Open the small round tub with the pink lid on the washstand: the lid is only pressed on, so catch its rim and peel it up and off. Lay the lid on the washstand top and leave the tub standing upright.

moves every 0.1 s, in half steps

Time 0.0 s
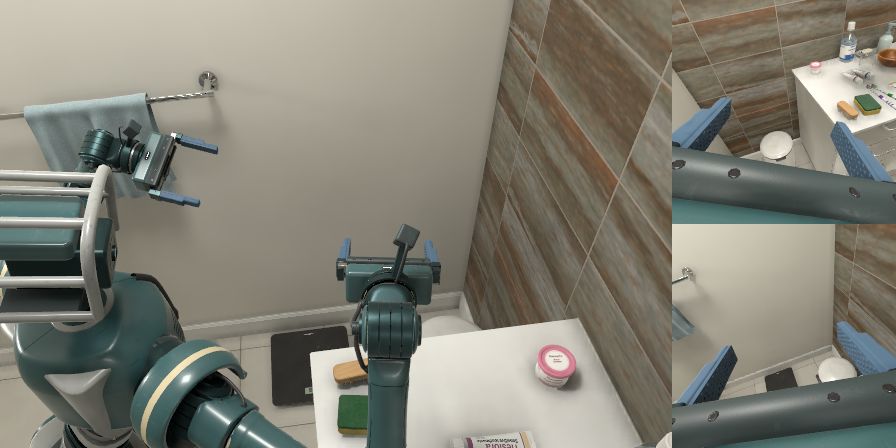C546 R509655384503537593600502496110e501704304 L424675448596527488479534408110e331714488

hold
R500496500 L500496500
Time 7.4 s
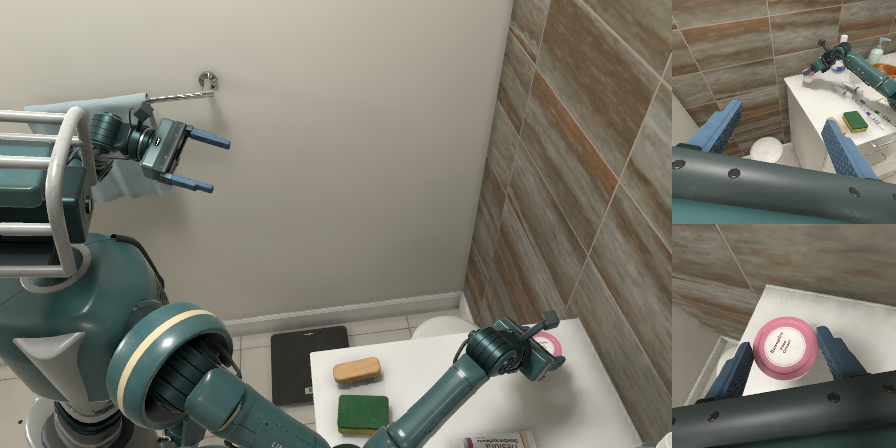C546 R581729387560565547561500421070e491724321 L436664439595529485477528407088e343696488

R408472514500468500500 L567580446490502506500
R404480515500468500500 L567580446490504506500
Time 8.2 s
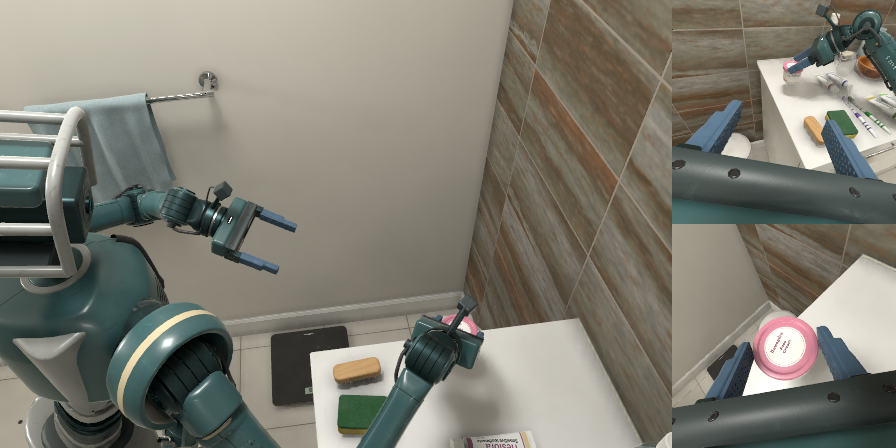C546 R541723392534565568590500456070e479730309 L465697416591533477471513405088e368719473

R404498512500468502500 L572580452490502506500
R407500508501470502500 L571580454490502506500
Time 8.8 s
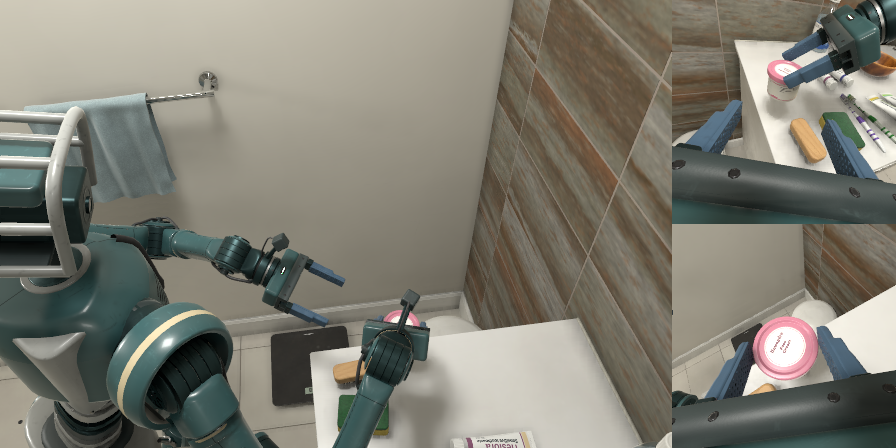C546 R515723395515565575598500481070e472733305 L486720402589535471468502405088e380729457

R456502504 L546542480
R471504501 L533530490
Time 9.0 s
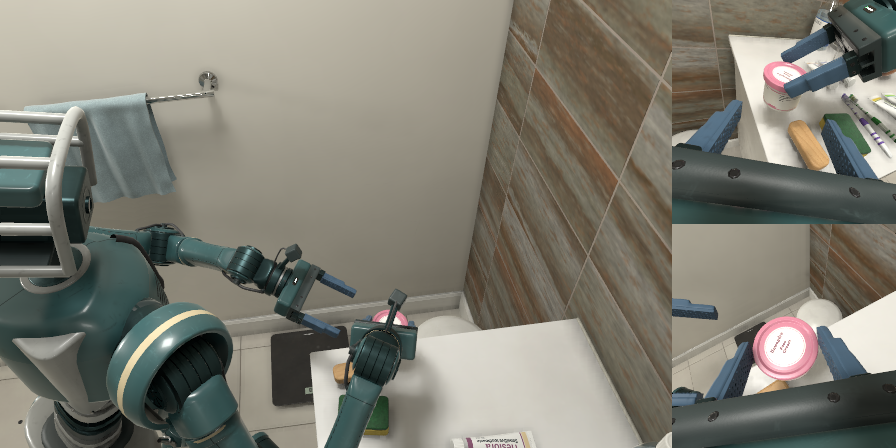C546 R511723395514565575598499482070e469734304 L491725399589535470468500405088e382730453

R483504502 L522520495500500502500e512496493
L509508498e506494499
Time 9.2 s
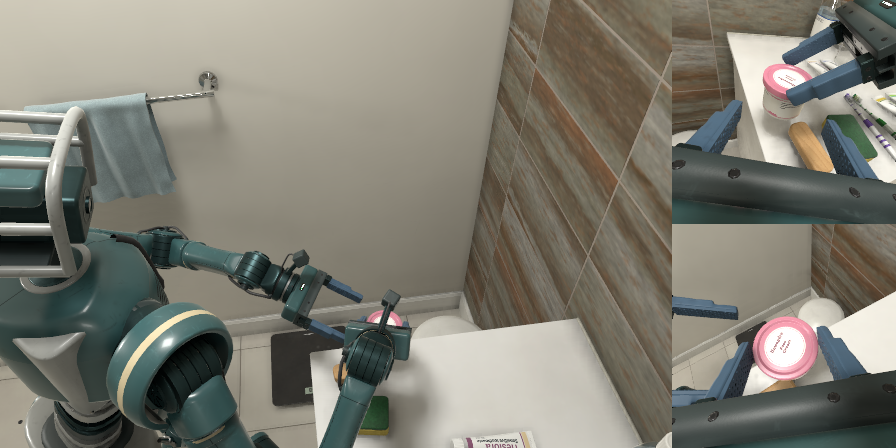C546 R509724395514565575598499482070e468734304 L494727398588536470468500405088e383730452

R498500501 L504502501e502496500
hold
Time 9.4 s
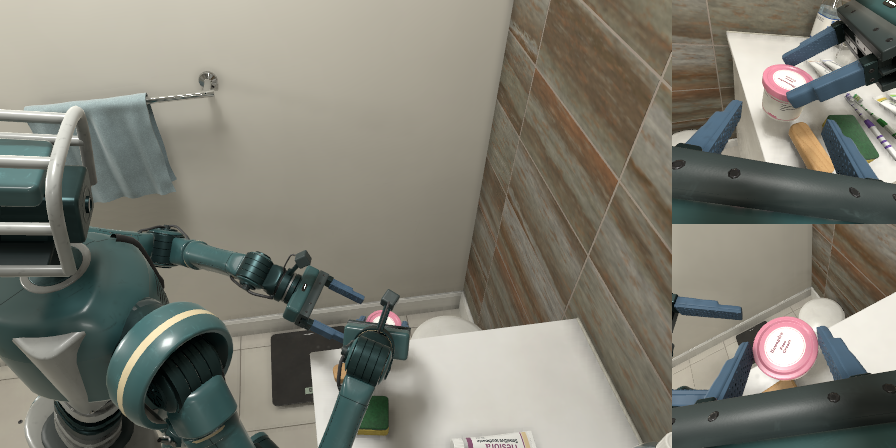C546 R508724395514565575598500482070e468734304 L494728398588536470468500405088e384729452

hold
L514508495
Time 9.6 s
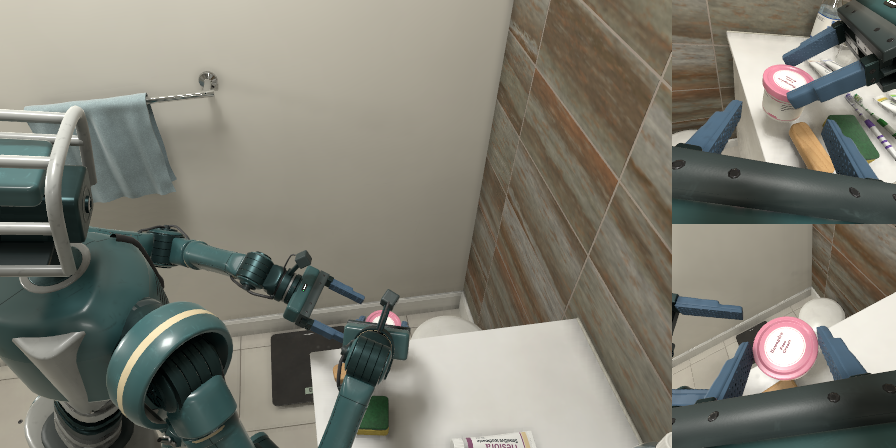C546 R508724395514565575598500482070e468734304 L494728398588536470468500405088e384729452

L528516488
L544524482
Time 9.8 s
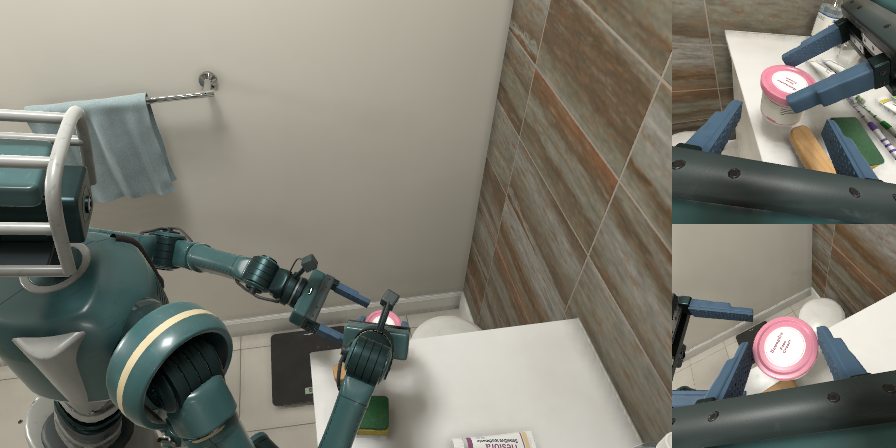C546 R508724395514565575598500482070e468734304 L498730397588536470468500405088e386729450

R500500500502500500500 L550526481
L552522482
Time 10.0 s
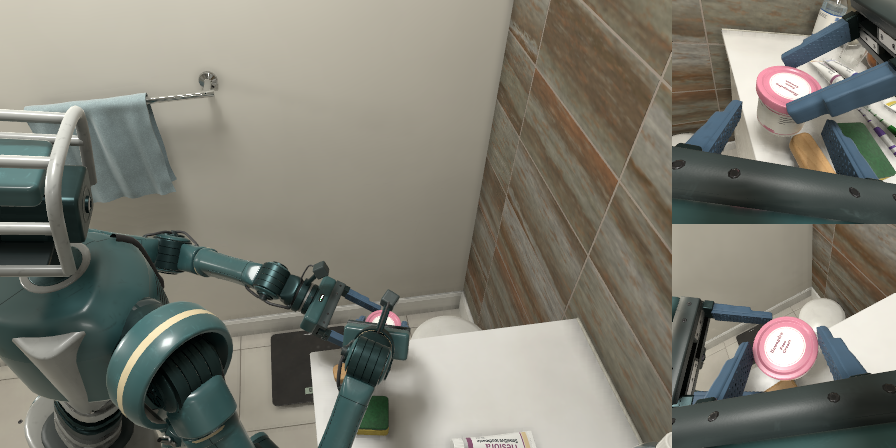C546 R508724395513564575598500482070e468734304 L504732395588536470468500405088e389729447

L547518485
L536514488
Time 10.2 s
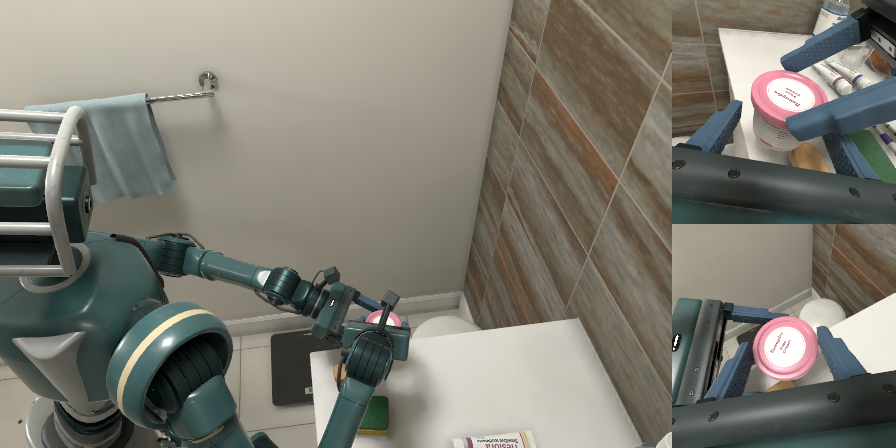C546 R508724395513564575598500482070e467735304 L508734393588536470468500405088e393727444

L522510493
L511504497
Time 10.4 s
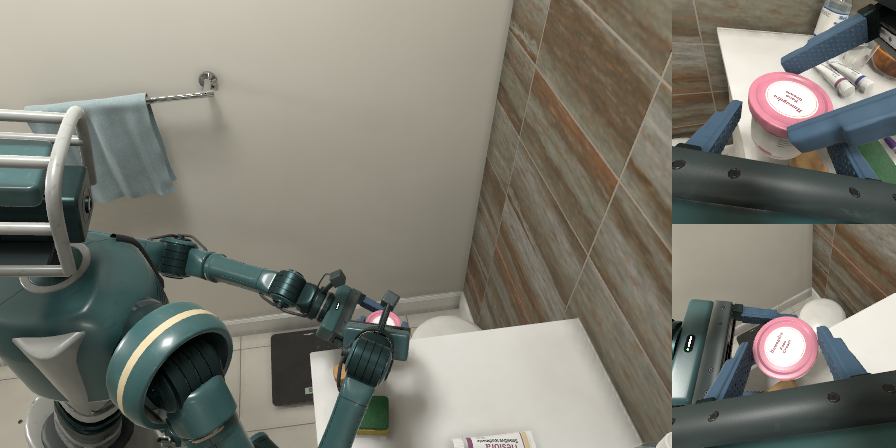C546 R508724395513564575598500482070e467735304 L510735393588536470468500405088e395726442

hold
hold
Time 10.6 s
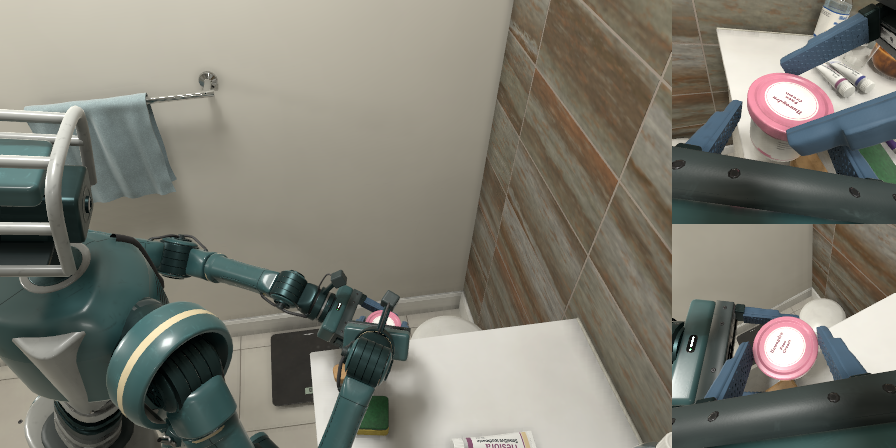C546 R508724395513564575598500482070e467735304 L511735392588536470468500405088e395726441

L500500500500500500463
hold
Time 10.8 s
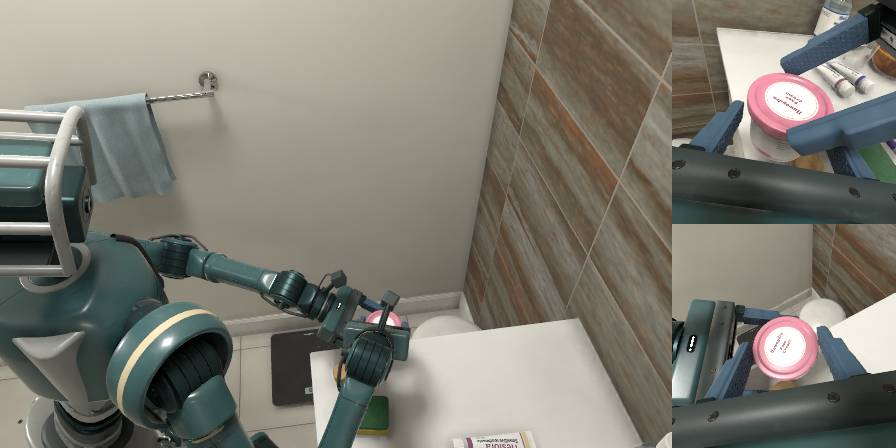C546 R508724395513564575598500482070e467735304 L511735392588536470468500405080e395726441

hold
hold
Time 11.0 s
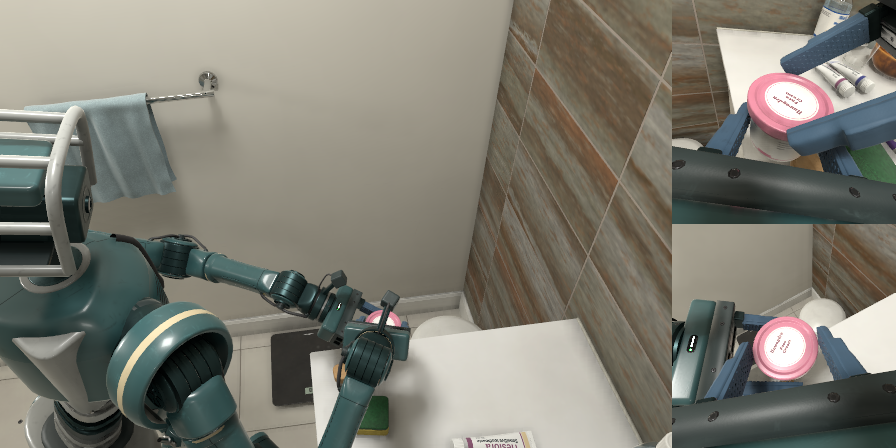C546 R508724395513564575598500482070e467735304 L511735393588536470468500405063e395726441

hold
R500498500500500500500
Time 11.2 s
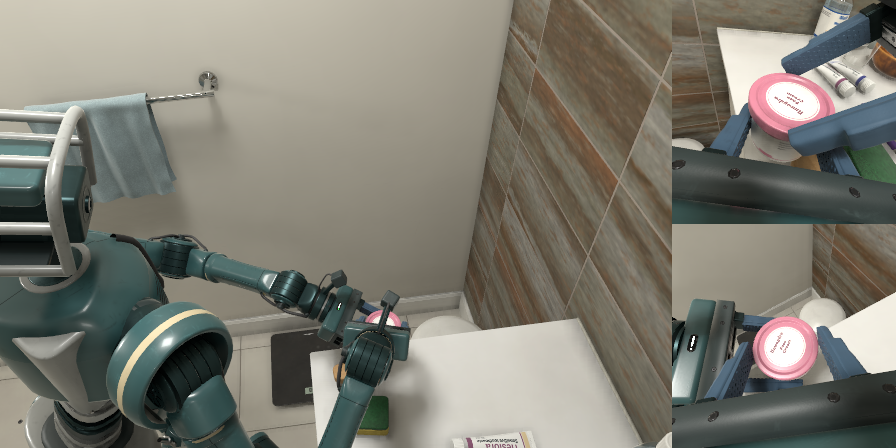C546 R508724395513565575598500482070e468735304 L511735393588536470468500405062e395726441

hold
hold
R500494500501500504500
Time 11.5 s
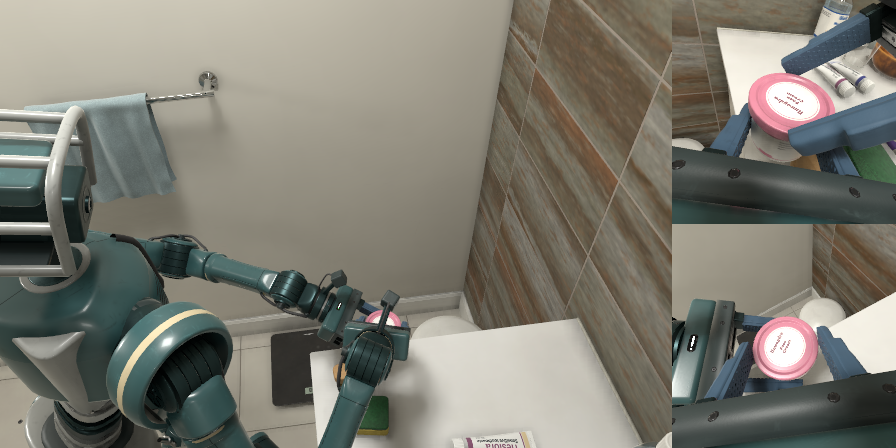C546 R508724395513565575598500482070e468734304 L511735392588536470468500405062e395726441

R500490500502500509500
R500488500503502513500
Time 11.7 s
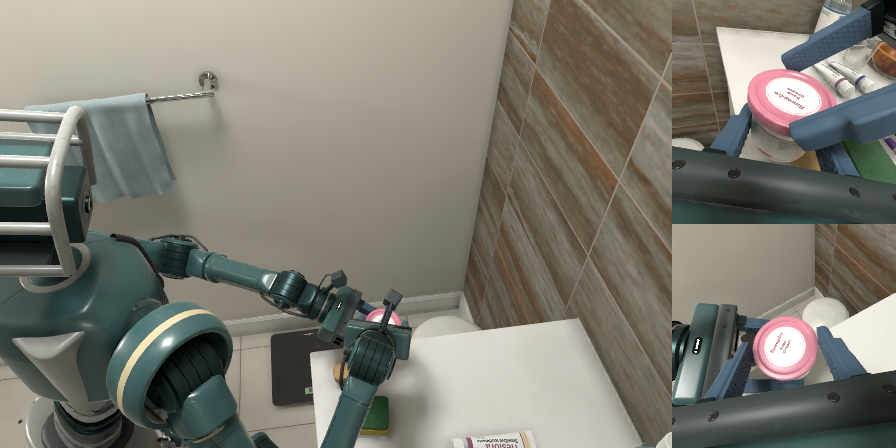C546 R508723395511564576598504482070e469734305 L511735392588536470468500405062e395726441

R500490500502506517500
R502488500505514522500
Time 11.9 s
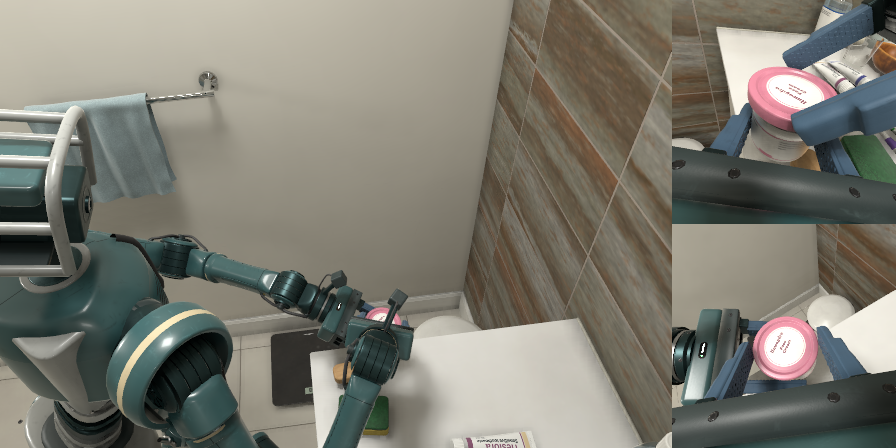C546 R508722395509564576597511480070e470734305 L511735392588536470468500405062e395726441

R502486499504520524500
R505480497503522523500
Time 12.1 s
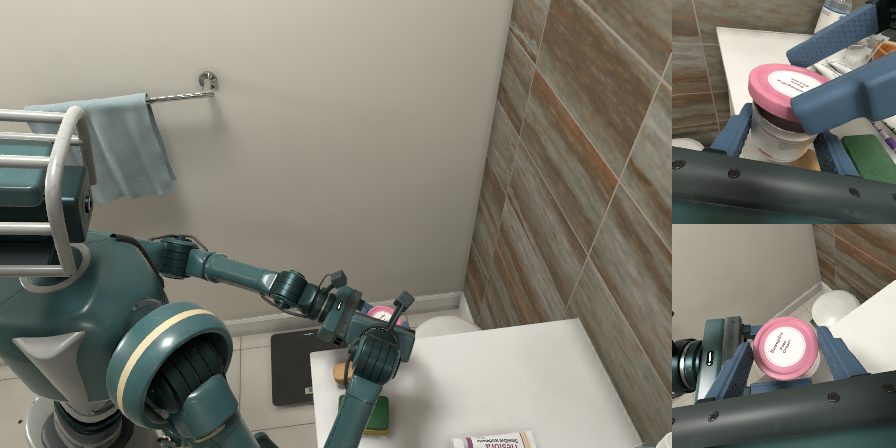C546 R509720395509564576594520472070e470734306 L511735392588536470468500405062e395726441

R507472498502520517500
R511474497
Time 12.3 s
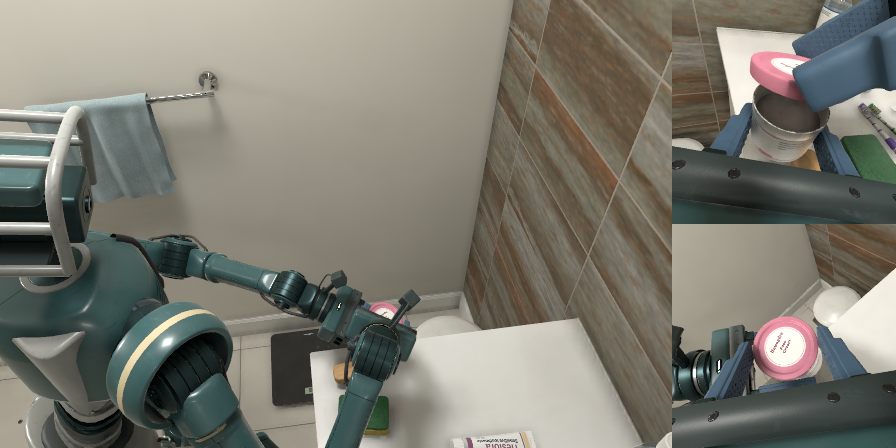C546 R510717395510564576591525466070e472733307 L511735392588536470468500405062e395726441

R514480495500504500500
R511488497
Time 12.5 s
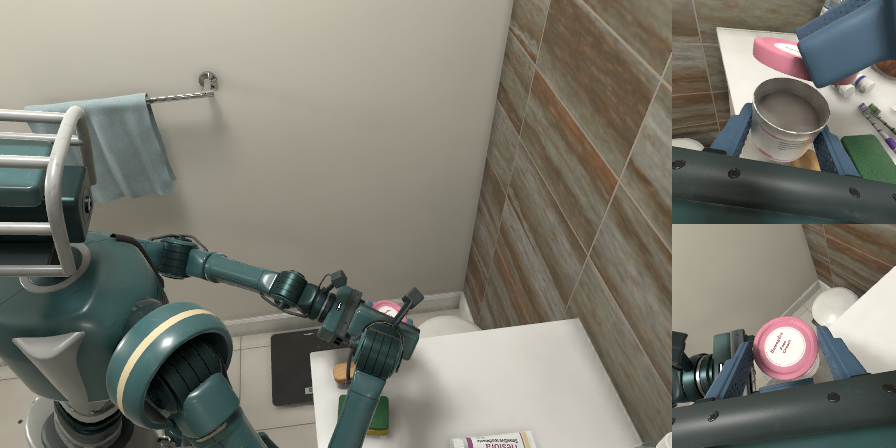C546 R511715394511564576591525466070e474732307 L511735392588536470468500405062e395726441

hold
hold
hold
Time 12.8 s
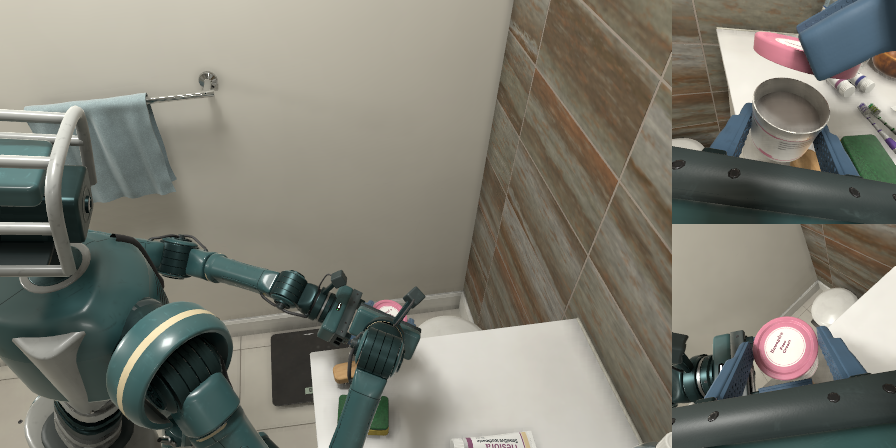C546 R511715394511564576591525466070e475732307 L511735392588536470468500405062e395726441

R520498493499502496500
R547498483496502491500e512494503
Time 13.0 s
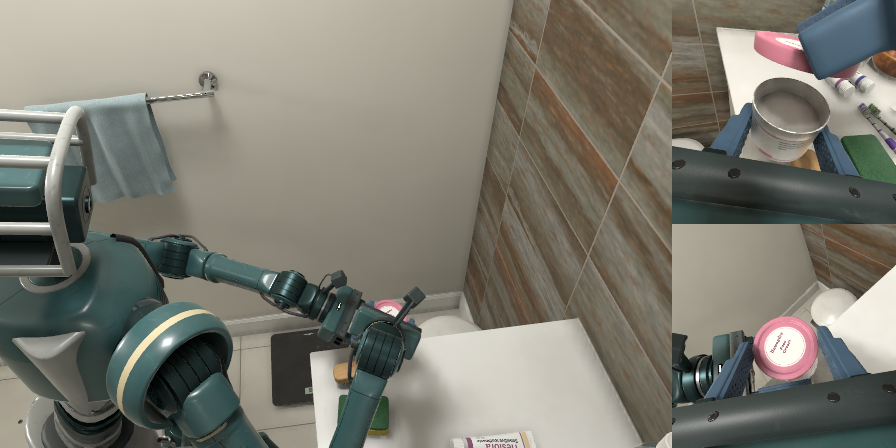C546 R513715394512564576591524465070e475732307 L511735392588536470468500405062e395726441

R577512474495504486500
R591532467494506484500
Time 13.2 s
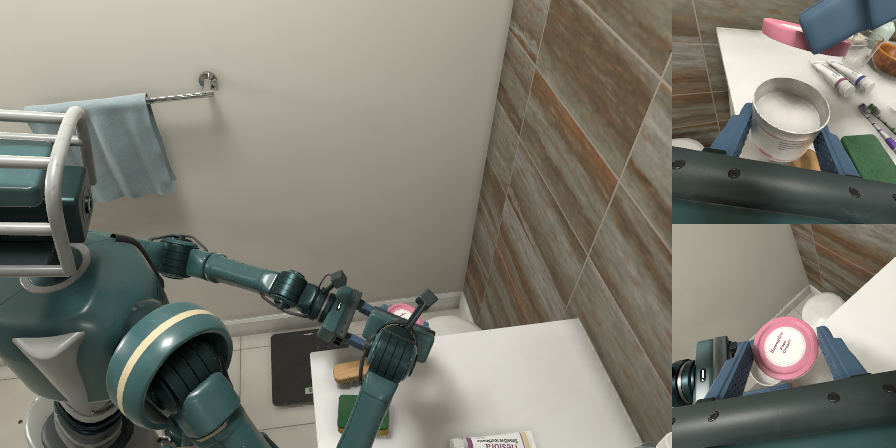C546 R520715391516565575591519464070e476731307 L511735392588536470468500405062e395726441

R582564469494508482500
R564590475495508480500
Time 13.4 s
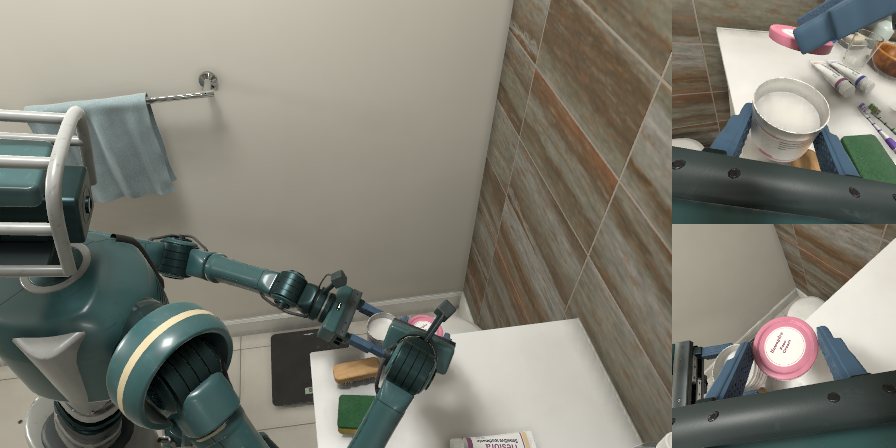C546 R529721388522565573591513462070e474732306 L511735392588536470468500405062e395726441

R543608484495508480500
R528608488494508482500
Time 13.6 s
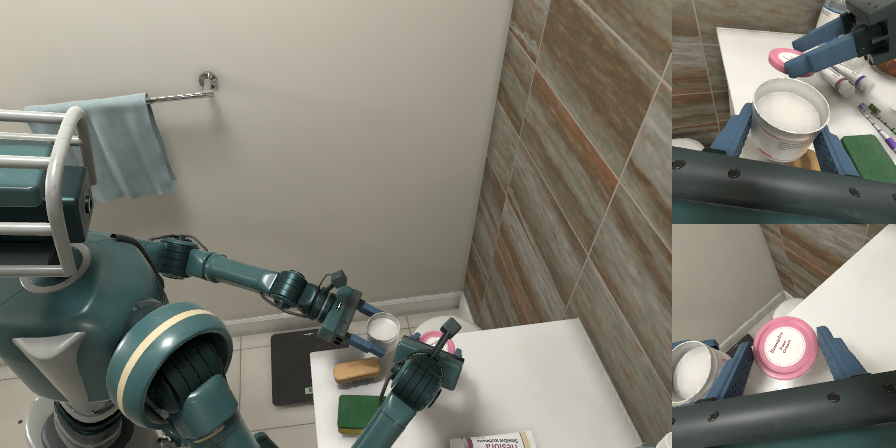C546 R534732386528565571591506459070e469735306 L511735392588536470468500405062e395726441

R514596493
R505582497497502495500
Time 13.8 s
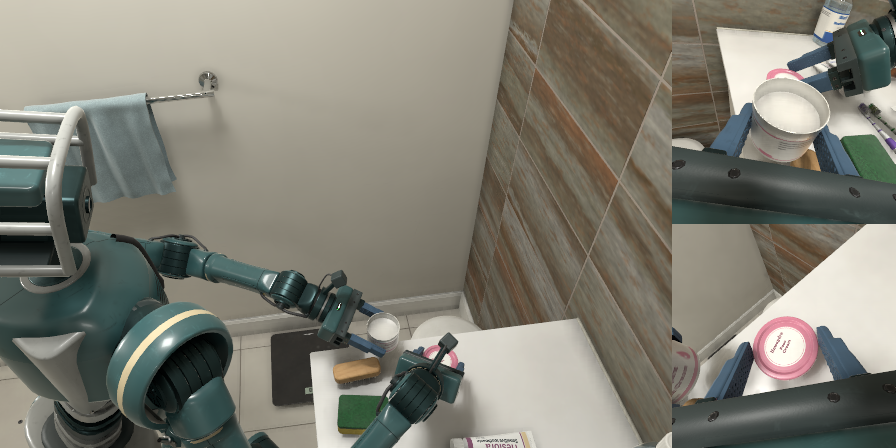C546 R536743385532564569590501457070e463738306 L511735392588536470468500405062e395726441

R500558498
R498538500
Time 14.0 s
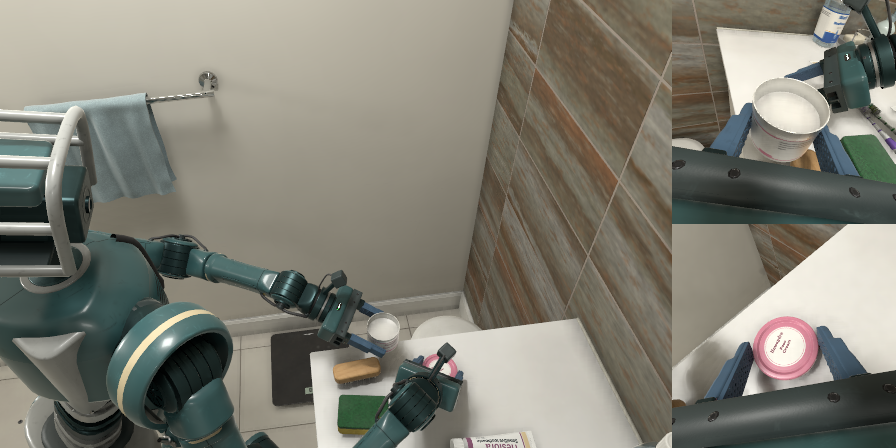C546 R536749385533565569590500457070e461739306 L511735392588536470468500405062e395726441

R500518500
hold
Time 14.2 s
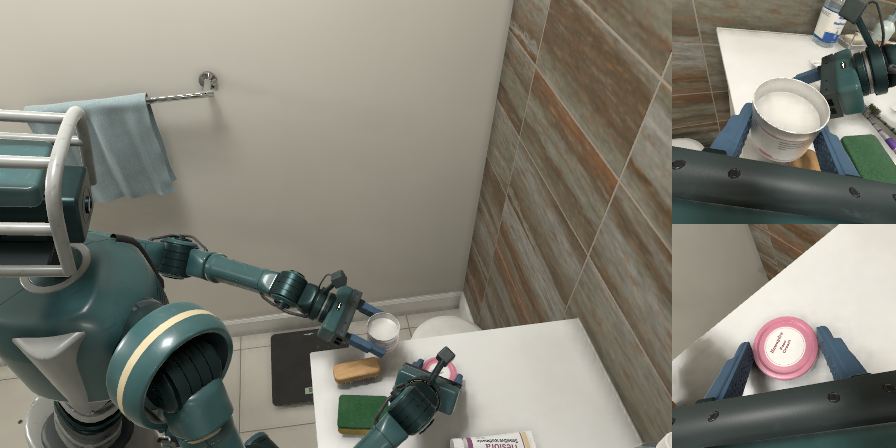C546 R537751385533564569590500457070e460740306 L511735392588536470468500405062e395726441

hold
R498502500500500502514
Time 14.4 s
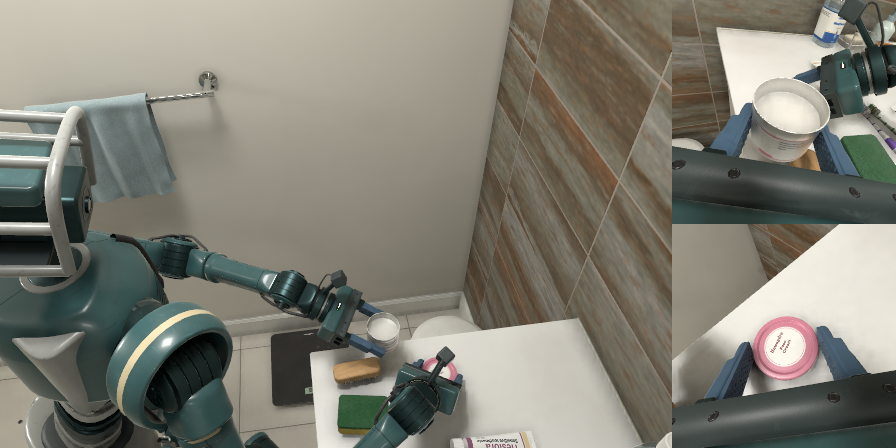C546 R537751385533564569590500457070e460740306 L511735392588536470468500405062e395726441

R498502500500500502512
hold
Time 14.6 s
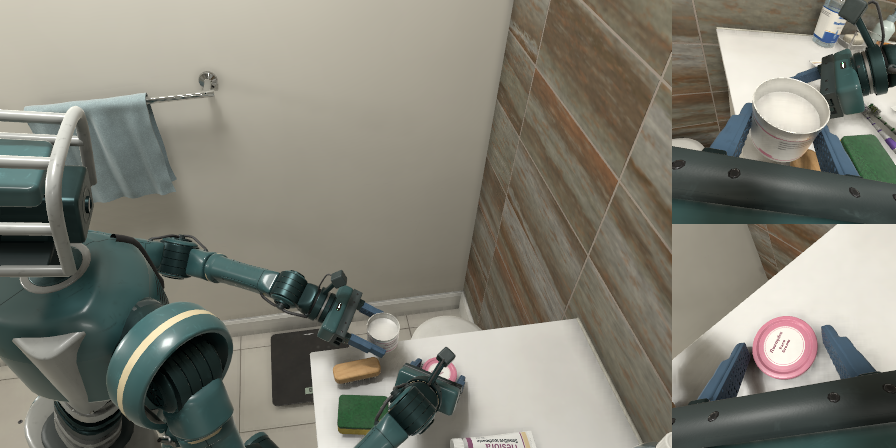C546 R537751385533565569590500457082e460739306 L511735392588536470468500405062e395726441

hold
R500498500
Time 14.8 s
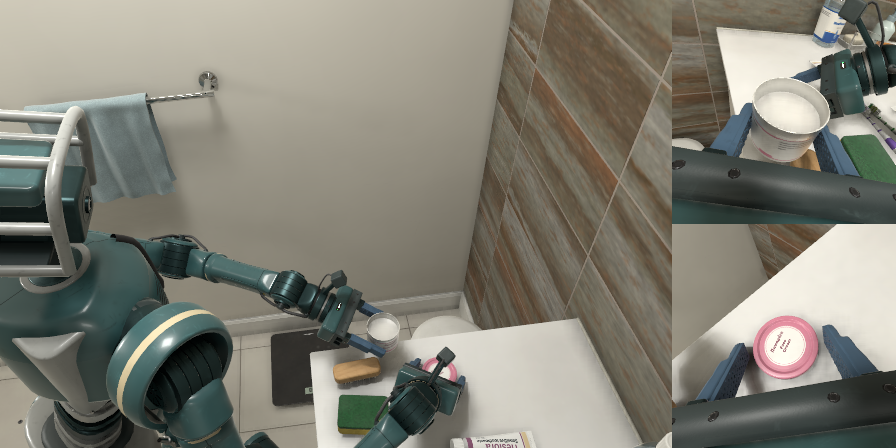C546 R536752385533565569590500457082e460739306 L511735392588536470468500405062e395726441

R497484497e500502502
R492462492
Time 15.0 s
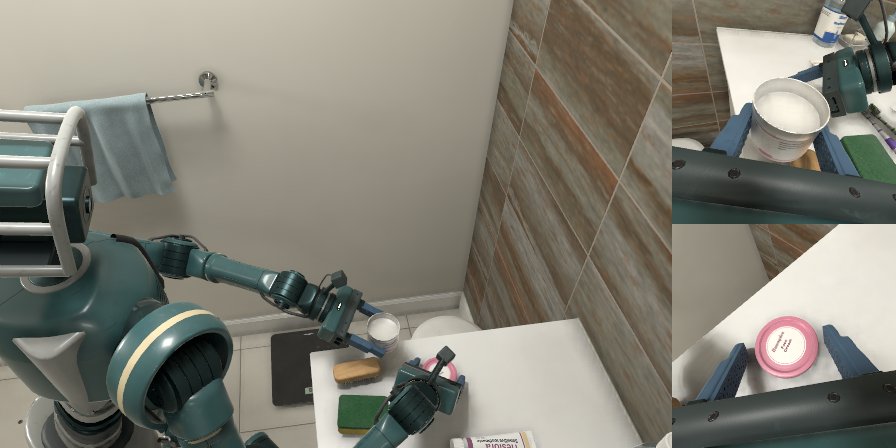C546 R536749385533565569590500457082e460740306 L511735392588536470468500405062e395726441

R479434487500494498500
R463416483500486500500
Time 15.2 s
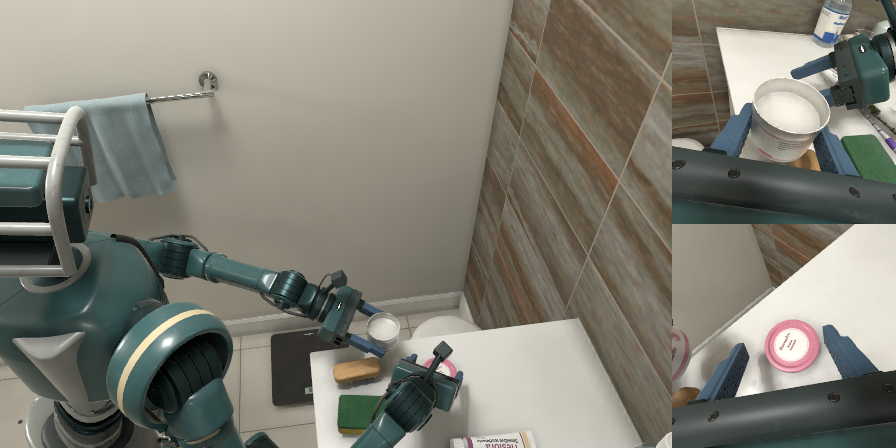C546 R533742383531565570591500459082e460738304 L511735392588536470468500405062e395726441

R449408481500482500500
R438410483500480500500
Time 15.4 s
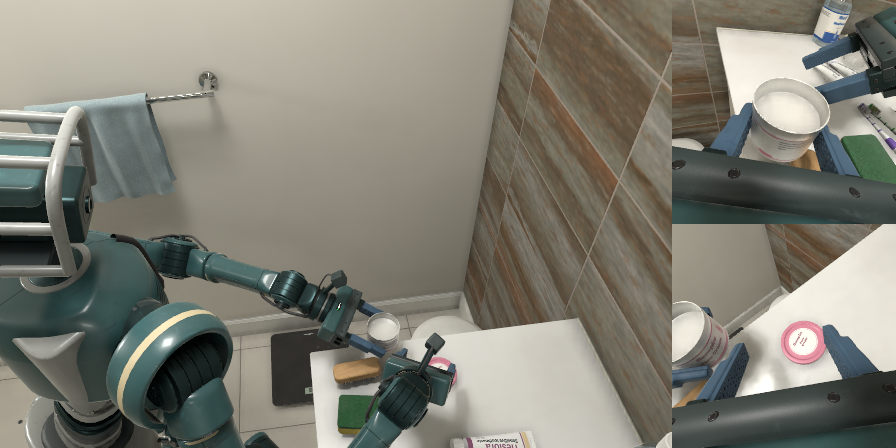C546 R527732381527565571594500465082e462736301 L511735392588536470468500405062e395726441

R432412485500480500500
R424416490500480502500
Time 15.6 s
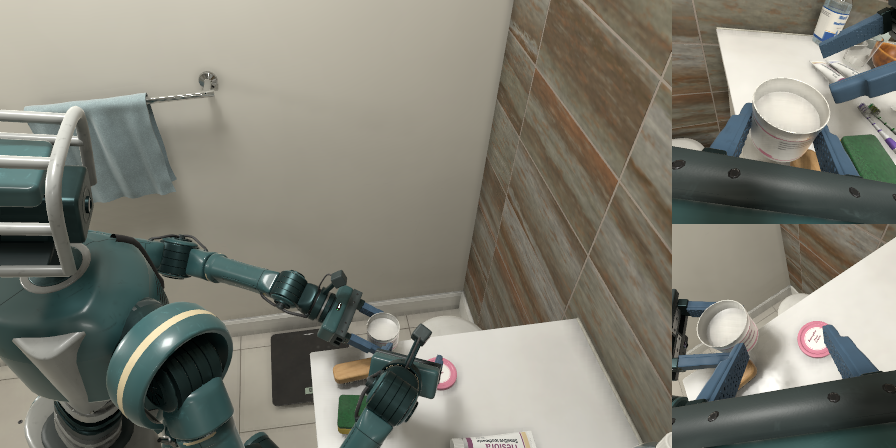C546 R520724379522565573596499472082e463733299 L511735392588536470468500405062e395726441

R422424497501482502500
R424438506502482500500
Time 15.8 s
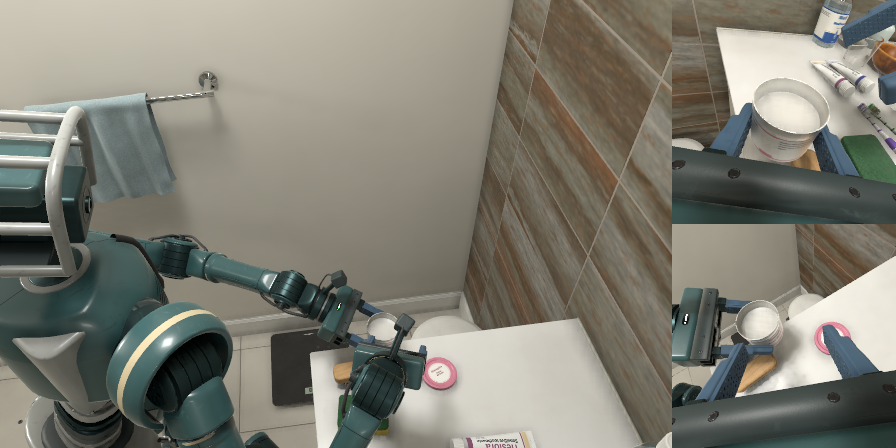C546 R512716379517565574598500478082e464731298 L511735392588536470468500405062e395726441

R444468517500488500500
R470494523500494500500
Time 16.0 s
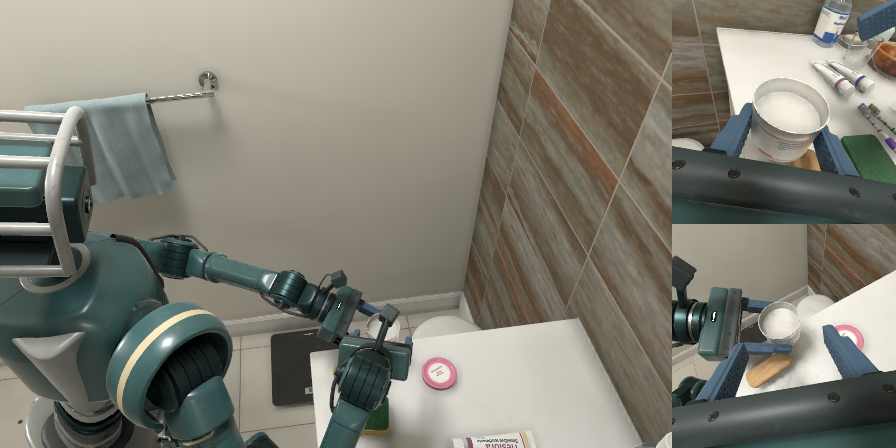C546 R507714381514565575598500481082e466731297 L511735392588536470468500405062e395726441

R489502518
hold
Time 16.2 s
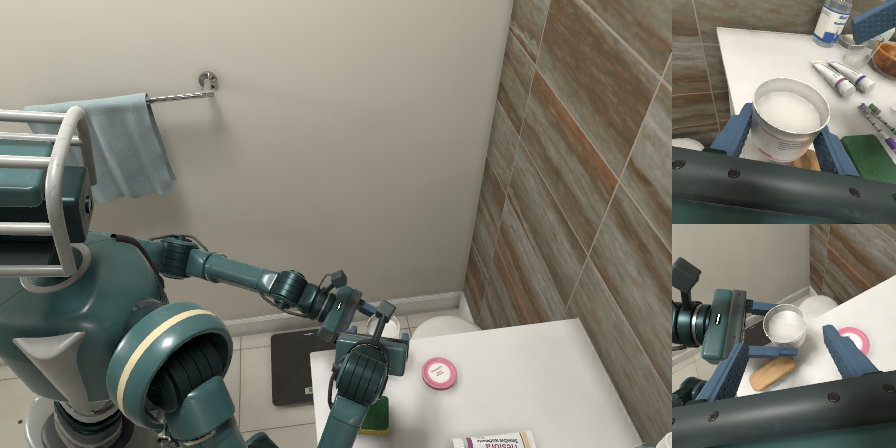C546 R506714383514565575598500482082e466731298 L511735392588536470468500405062e395726441

hold
hold
R501512511
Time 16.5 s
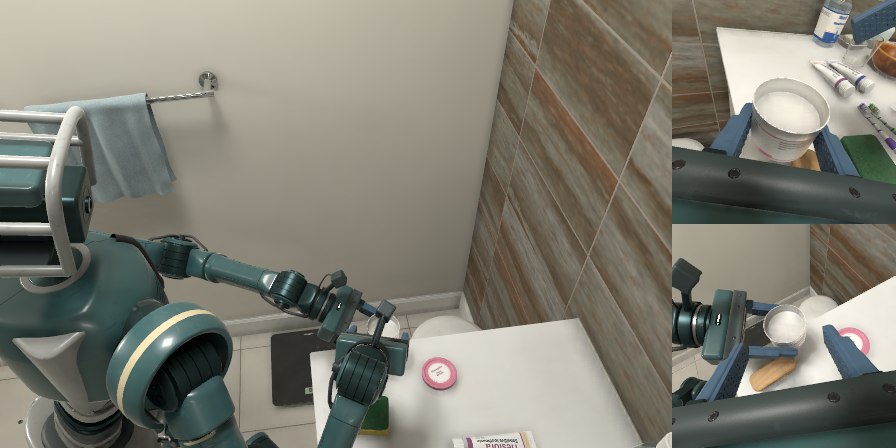C546 R506714383514565575598500482082e466731298 L511735392588536470468500405062e395726441

R502524525
R505532536
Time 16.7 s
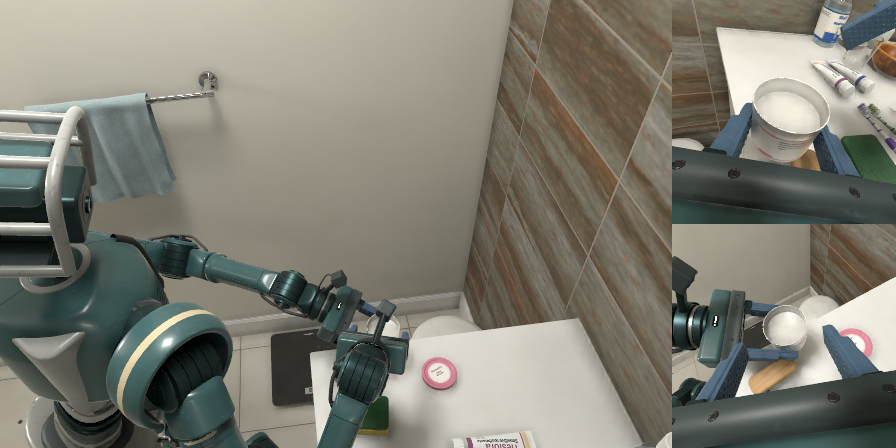C546 R506716385514565575598500482082e466731298 L511735392588536470468500405062e395726441

R506536541
R506536541
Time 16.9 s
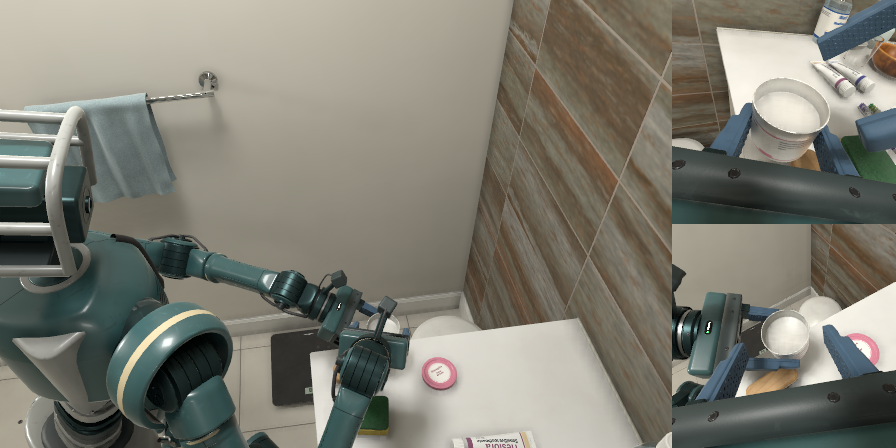C546 R507720389514565575598500482082e467731299 L511735392588536470468500405062e395726441

R505532538
R505524528
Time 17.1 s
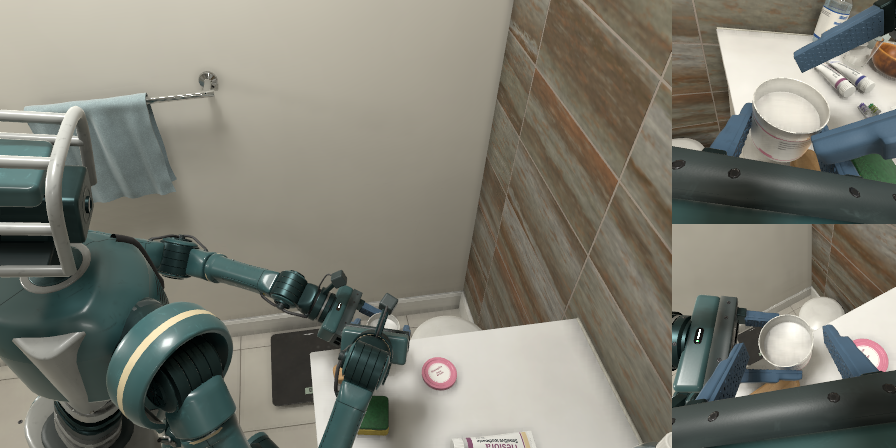C546 R508723394514565575598500482082e468732300 L511735392588536470468500405062e395726441

R504516517
R502508509
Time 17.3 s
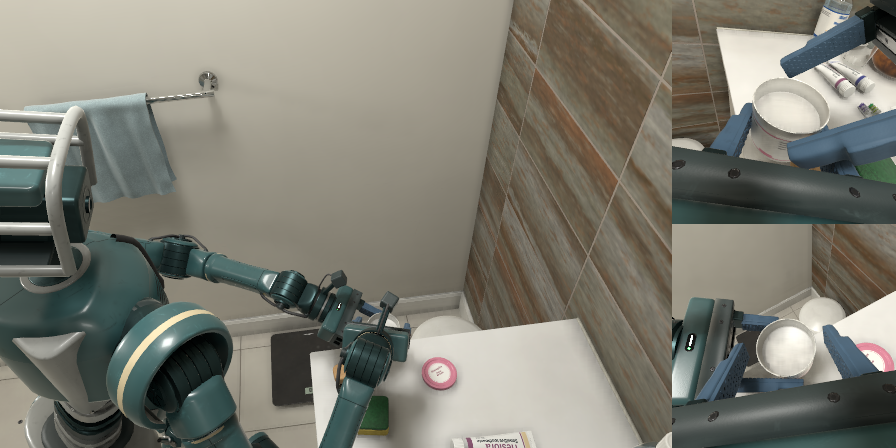C546 R508725396514565575598500482082e468732301 L511735392588536470468500405062e395726441

R499502504
hold
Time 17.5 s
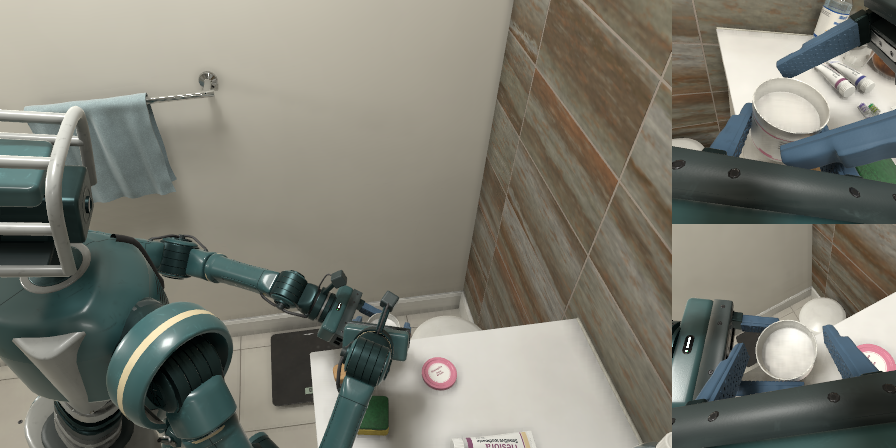C546 R508726396514565575598500482082e468732301 L511735392588536470468500405062e395726441

R498498500500498500469
hold
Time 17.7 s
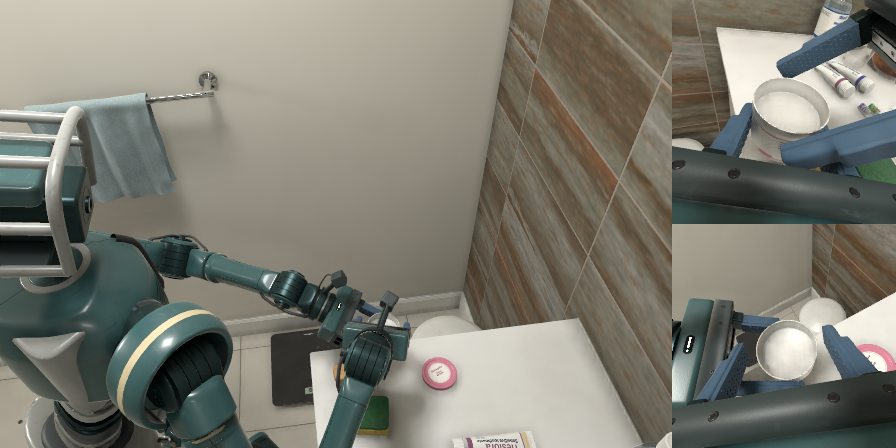C546 R508726396513565575598500482077e468732301 L511735392588536470468500405062e395726441

R500500500500500500500
hold
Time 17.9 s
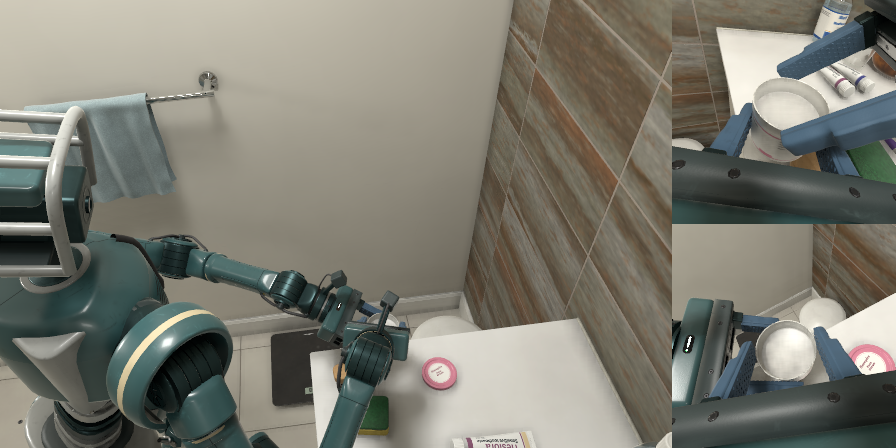C546 R508726396514565575598500482062e468732301 L511735392588536470468500405062e395726441

hold
hold
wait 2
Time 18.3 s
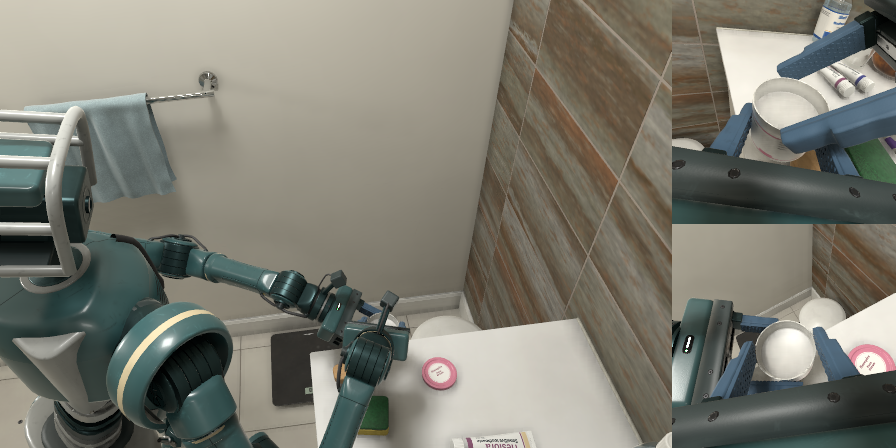C546 R508726396514565575598500482062e468732301 L511735392588536470467500405062e395726441

L500498500500500500520
hold
